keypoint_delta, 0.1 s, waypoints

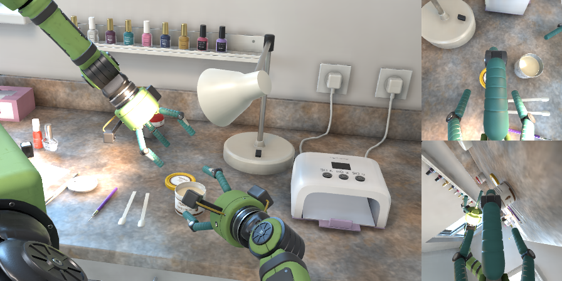R 12 469 737, -44 21 88, 9 98 -19, 92. L -63 458 910, 67 74 -4, 32 -33 -89, 97. Camera 548, 2 43 90, 100 -4 0

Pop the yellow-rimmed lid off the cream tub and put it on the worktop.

done
